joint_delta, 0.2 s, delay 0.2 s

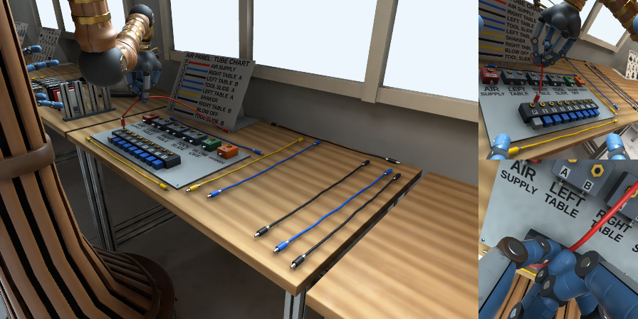R joints -60 3 14 104 6 -104 155, 389 141 157, -5 12 -99, -29 -95 -10, 2, tips 0 -10 178, -26 0 114, 0 12 180, 12 0 157. L joints 13 -56 33 98 126 -90 34, 122 298 244, 84 -55 2, -19 -26 95, 195, tips 0 110 179, 110 0 179, 0 -110 179, -110 0 179. Torso joints 622. Camera -220 -1006 505, 63 64 -44, 72 -70 0

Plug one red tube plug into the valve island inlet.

R500502500497499501500498t500505497i500500501m500496498r502500498
